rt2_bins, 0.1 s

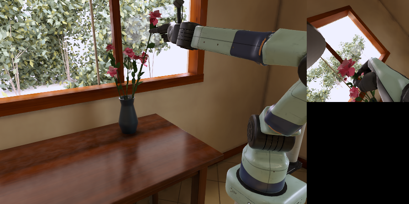R 217 -420 565, 43 -90 -7, -88 -44 19, 0, tips 15 38 124, 17 55 125, 7 45 63, -10 42 56, -22 41 51. Camera 659 325 550, -48 -82 -32, -86 51 -2

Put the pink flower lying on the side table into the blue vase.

0 126 128 128 126 126 127 254 128 128 128 128 128 128 128 128 128 128 128 128 128 128 128
